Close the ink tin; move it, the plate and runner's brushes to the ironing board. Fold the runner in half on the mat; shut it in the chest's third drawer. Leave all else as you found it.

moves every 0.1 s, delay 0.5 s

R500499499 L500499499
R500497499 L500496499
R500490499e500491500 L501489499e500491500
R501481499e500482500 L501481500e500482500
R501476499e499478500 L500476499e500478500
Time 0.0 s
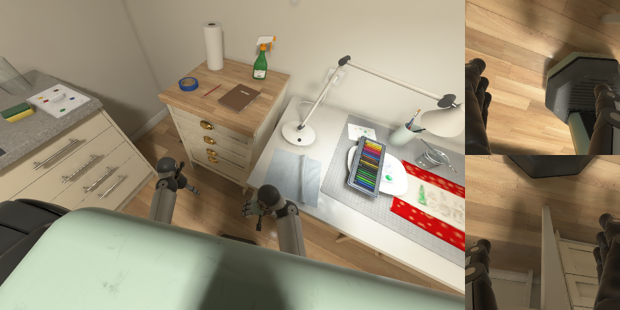C556 R530686295500600500402500520126t500425645i523574647m500574647r477574647e543634213 L437685323500600500598500480126t500576645i523426647m500426647r477426647e441635233 E512555

R501475499e496478500 L500475499e499479501
R500476499e497479501 L500476499e499479500
R500483500e503481501 L500483500e500480500
R500491500e507486501 L500490499e501484500
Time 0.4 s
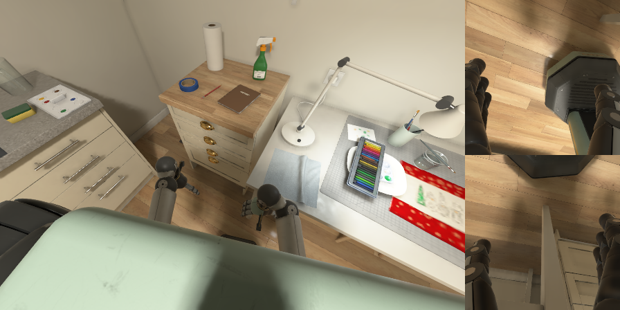C556 R530686295500600500402500520126t500425645i523574647m500574647r477574647e542635213 L437684323500600500598500480126t500576645i523426647m500426647r477426647e441636233 E512555

L501497499
hold
hold
hold
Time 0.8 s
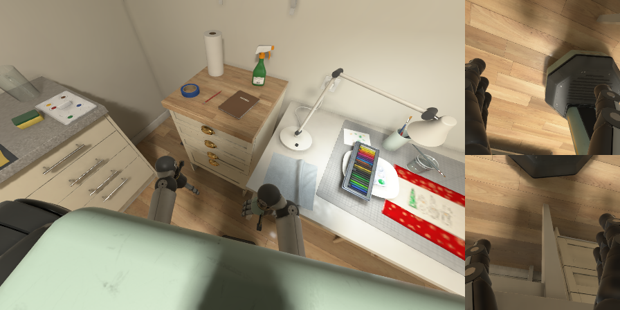C556 R530685295500600499402500520126t500425645i523574647m500574647r477574647e541634213 L437683323500600500598500480126t500576645i523426647m500426647r477426647e441636233 E512555

hold
R500499499 Li500497499r500497499
Li500488494r500488494
Li500486493r500486493
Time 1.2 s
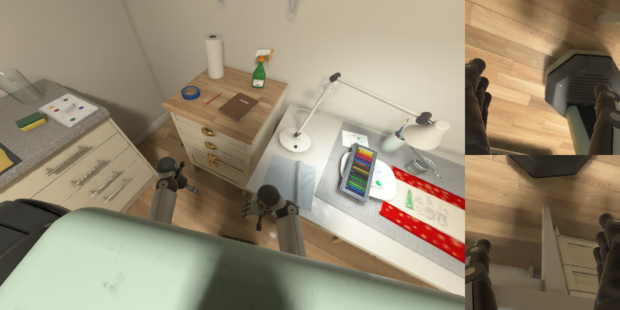C556 R530687295500600499402500520126t500425645i523574647m500574647r477574647e543634213 L437685323500600500598500480126t500576645i523426647m500426647r477426647e441635233 E512555

Li500481489r500481489
Li500486491r500486491
Li500487490r500487490
Li500492493r500492493
hold
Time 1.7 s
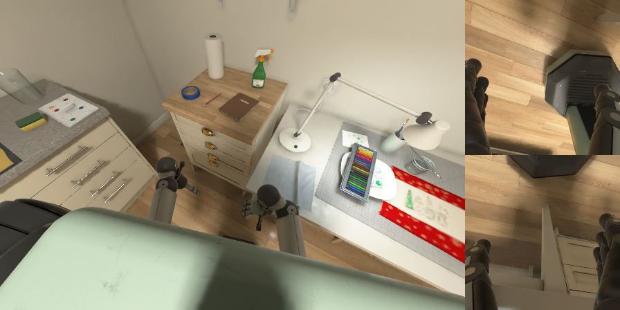C556 R530686295500600499402500520126t500425645i523574647m500574647r477574647e543634213 L437685323500600500598500480126t500576645i523419644m500426647r477419644e441635233 E512555

hold
Le495500501
Li500499500r500499500e488500502
Le484499503
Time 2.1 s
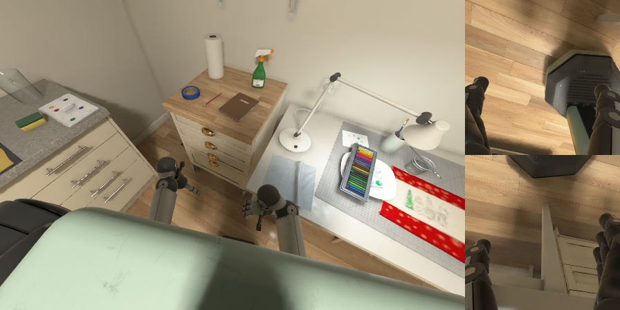C556 R530686295500600499402500520126t500425645i523574647m500574647r477574647e543634213 L437685323500600500598500480126t500576645i523401632m500426647r477401632e441635233 E512555

Le483499505
L500499500e483499506
Le483499508
Le482499509
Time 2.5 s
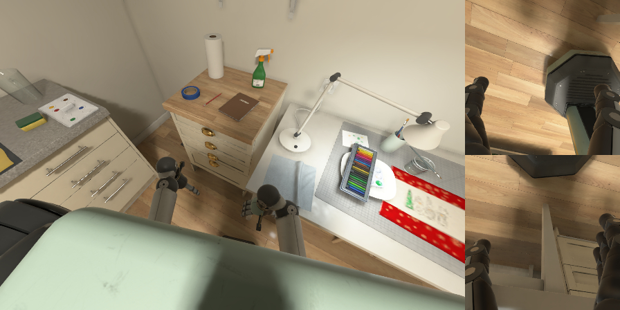C556 R530686295500600499402500520126t500425645i523574647m500574647r477574647e543634213 L437685323501600500598499480126t500576645i523398629m500426647r477398629e440635233 E512555

Le482499510
Le484498510
Re509501497
Re518502495
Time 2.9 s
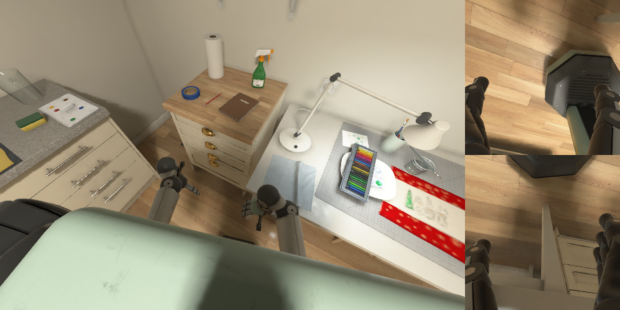C556 R530686295500600499402500520126t500425645i523574647m500574647r477574647e543634213 L437685323501600500598499480126t500576645i523397629m500426647r477397629e434634235 E512555

Re520502494
Re519501496
Re519501497
Re518501498
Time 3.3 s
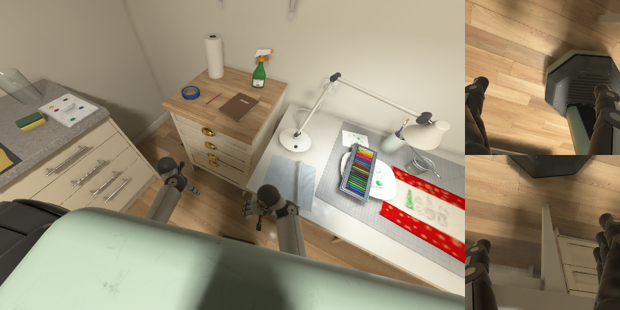C556 R530686295500600499402500520126t500425645i523574647m500574647r477574647e543634213 L437685323501600500598500480126t500576645i523397629m500426647r477397629e426634239 E512555

Re518501499
R500499499e517501501
Re517501502
Re516500503
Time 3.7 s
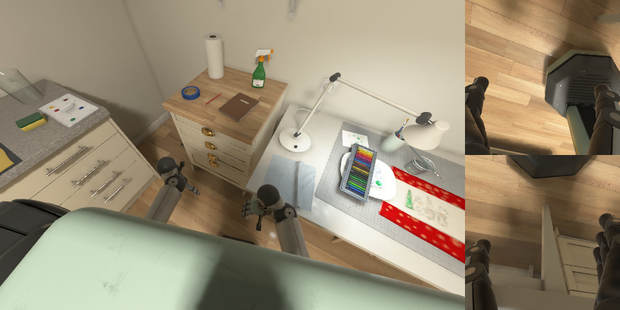C556 R530687295501600499402501520126t500425645i523574647m500574647r477574647e550634211 L437685323501600500598499480126t500576645i523397629m500426647r477397629e426634239 E512555

Re515500505 Lt500499500m500501500
R502491499502500500500t500501500i500499500m500499500r500499500e514500503 L500499499500514500500t500496500m500504500
R504480498504500500500t500505502i500497501m500497501r500497501e514499499 L500499499500534500500t500493500m500508500
R507467497506500499500t500501500i500499500m500499500r500499500 L500499499500545500500t500491500m500509500
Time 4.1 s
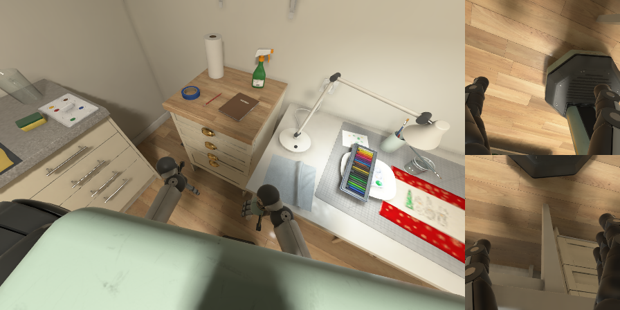C556 R530686295501600500402501520126t500425645i523574647m500574647r477574647e558635211 L437685323501600500598499480126t500576645i523397629m500426647r477397629e426633239 E512555

R510456496508500498500t500503501i500499500m500499500r500499500 L501499499501547500500t500490500m500510500
R519452500510500498500t500498499i500501499m500501499r500501499 L501499499501548500500t500491500m500510500
R528457504510500498500t500498499 L500500499500547500500t500492500m500511500
R537467509510500498500t500499499i500500499m500500499r500500499 L499500499500547500500t500494500m500511500
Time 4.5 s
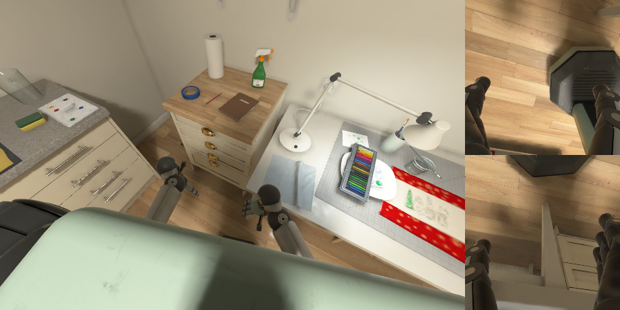C556 R531684295501600502402500520126t500425645i523573647m500573647r477573647e565635212 L437685323501600500594499465126t500573645i523397629m500429647r477397629e426634239 E512555

R543478513510500497500 L500499499500546500500t500494499m500511500
R548483516510500497500 L500499499500547500500t500493499m500511497
R549486517510500498500 L500499499500548500500t500492499m500511492
R548487518509500498500i500500501m500500501r500500501 L500499499500547500500t500492500m500511488
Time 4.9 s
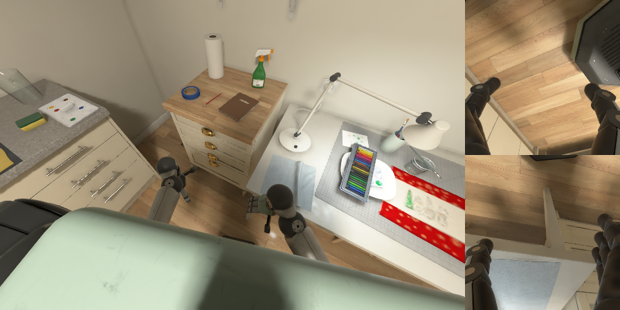C555 R537665296503599515402500520126t500427646i523572647m500572647r477572647e574633211 L437685323500600500548500412102t500562646i523397629m500442647r477397629e432634236 E512555

R548487518510500497500 L500500499500547500500t500491498m500510487
R548487518510500497500 L500500500500547499500t500491495m500510491
R549487518510501497500 L500500499500547499500t500491492m500510496
R542489515508501498500 L500499499500547500500t500491489m500510499
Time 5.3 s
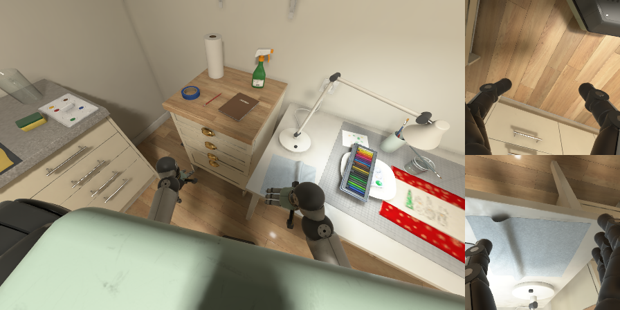C555 R556655302505596529402500520126t500427645i523572646m500572646r477572646e578632206 L437685323500600500479500402080t500554645i523397629m500457645r477397629e437634234 E512555

R531492511506500498500e471502523 L500499500500547500500t500490488m500510500e506500501
R518495506504500498500e489500513 L500499499500547500500t500490492m500505500
L500499499500546500500t500492496m500505500
L503491500502533500500t500493499
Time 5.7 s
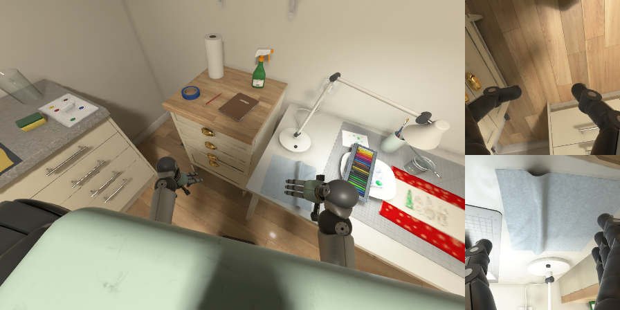C555 R577650311507590542402499519126t500427645i523572647m500572647r477572647e563633205 L437685323501600500419501441055t500544642i523397629m500470631r477397629e443635234 E512555

L507481501505514499500t500494500
L512468503509503498500t500493500
L516457505511500498500e507498490
L521454512512499498500t500495500e497500495
